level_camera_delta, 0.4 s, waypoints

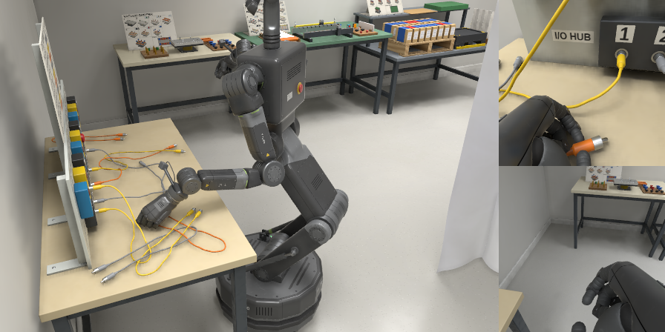R -175 644 2085, -54 83 -13, -23 0 97, 12, tips 17 28 106, 17 66 108, 6 44 74, -10 40 66, -21 39 60. L -371 883 1223, -44 83 34, 61 0 79, 2, tips 18 -34 106, 19 -57 108, 7 -44 68, -10 -40 61, -21 -40 54. Base. Camera 880, -1 48 88, 100 2 0

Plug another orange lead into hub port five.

R500500500500500500501t500500500i500500500m500500500r500500499l500500500 L485453499503495499498t502489495i502511494m500500496r500499496l500499497 B500500500
